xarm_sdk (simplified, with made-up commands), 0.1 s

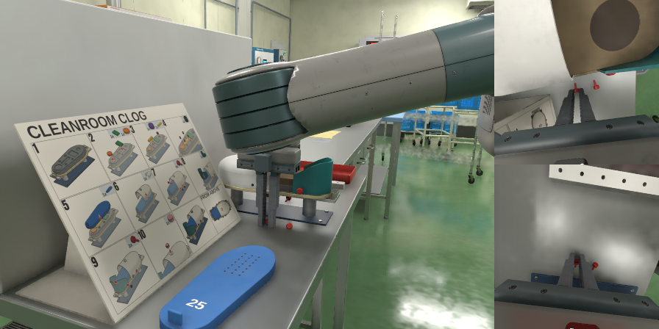R 596 -73 14, 0 0 -100, -100 0 0, 12. L 536 137 15, 0 0 -100, -100 -1 0, 12. Base. Camera 255 911 339, 38 -89 -23, -92 -40 1
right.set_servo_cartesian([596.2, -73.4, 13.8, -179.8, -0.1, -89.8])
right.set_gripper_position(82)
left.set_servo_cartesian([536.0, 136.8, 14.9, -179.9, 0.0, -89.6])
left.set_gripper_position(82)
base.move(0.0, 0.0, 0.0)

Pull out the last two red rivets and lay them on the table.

right.set_servo_cartesian([597.2, -73.2, 13.8, -179.7, -0.1, -89.8])
right.set_gripper_position(188)
left.set_servo_cartesian([536.0, 136.5, 14.9, -180.0, 0.0, -89.6])
left.set_gripper_position(188)
